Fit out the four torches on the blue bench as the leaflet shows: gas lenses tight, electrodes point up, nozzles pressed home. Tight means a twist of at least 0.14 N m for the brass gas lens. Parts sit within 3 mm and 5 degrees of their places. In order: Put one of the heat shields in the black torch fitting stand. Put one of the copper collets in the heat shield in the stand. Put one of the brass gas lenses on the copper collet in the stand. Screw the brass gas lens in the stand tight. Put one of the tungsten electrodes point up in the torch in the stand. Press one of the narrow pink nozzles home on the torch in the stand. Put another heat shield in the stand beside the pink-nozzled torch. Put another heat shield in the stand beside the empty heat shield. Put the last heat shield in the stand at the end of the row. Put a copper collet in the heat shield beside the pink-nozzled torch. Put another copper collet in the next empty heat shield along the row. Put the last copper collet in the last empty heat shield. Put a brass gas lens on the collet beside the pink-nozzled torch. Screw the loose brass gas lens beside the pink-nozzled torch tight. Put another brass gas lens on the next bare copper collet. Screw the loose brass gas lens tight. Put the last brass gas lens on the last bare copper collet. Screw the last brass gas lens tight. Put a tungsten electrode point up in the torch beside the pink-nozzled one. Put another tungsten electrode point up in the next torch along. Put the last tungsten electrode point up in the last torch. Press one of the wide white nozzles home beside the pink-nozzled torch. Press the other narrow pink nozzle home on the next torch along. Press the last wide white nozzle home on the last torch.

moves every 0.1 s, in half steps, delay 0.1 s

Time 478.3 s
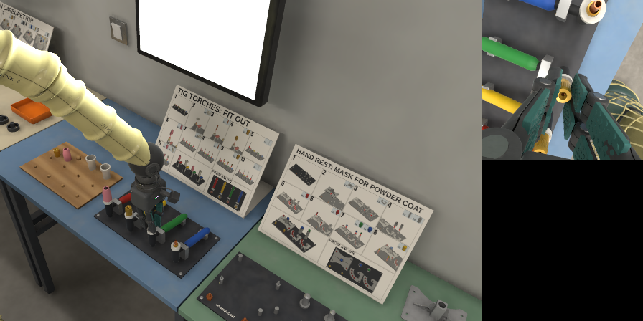C540 R459728443501600501446501416014e393577402

R500500500500500500514
R500500500500500500508
hold
hold
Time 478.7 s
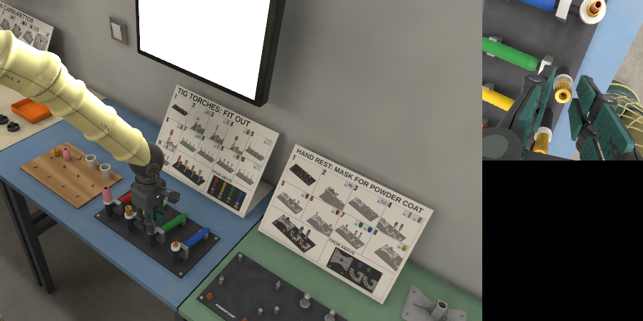C540 R459728443501600501446501416023e393577402

R498498501
hold
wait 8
R500488500
R500472500
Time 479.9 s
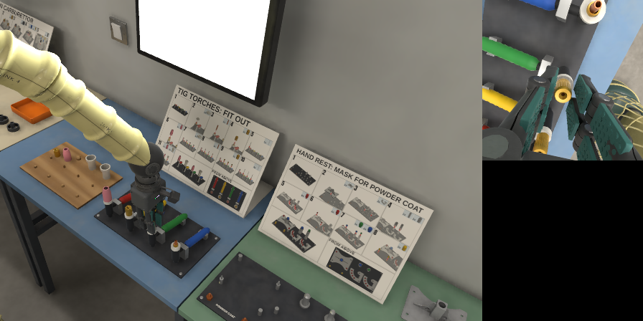C540 R459728443501600501447501415023e393577402

R497454499
R494444502
R481444518
R464452535
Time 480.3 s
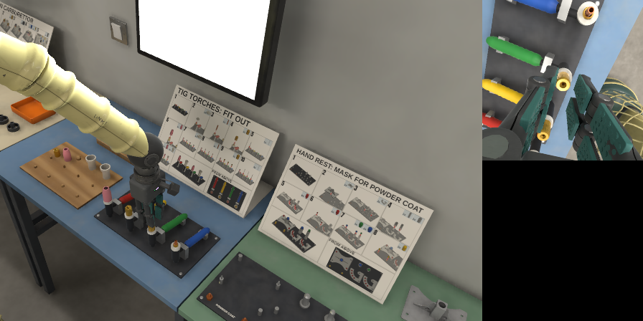C540 R458719444501600501447502416023e387574399

R449470552
R439488558500500500504e460494524
R436500561500498500500
R436502561501496502500
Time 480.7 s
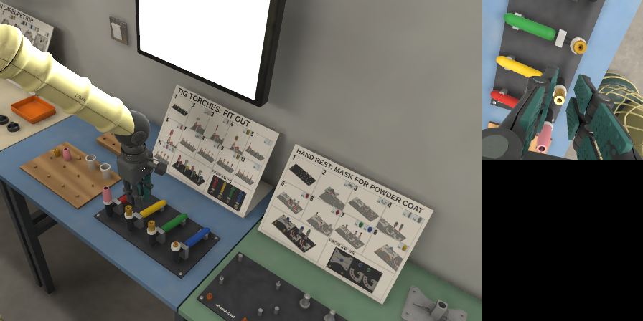C540 R448712454502600501447502416025e376572402

R435500564501496502500
R435498564500496500500
R436500563500494500500
R436500563501494502500e474504521
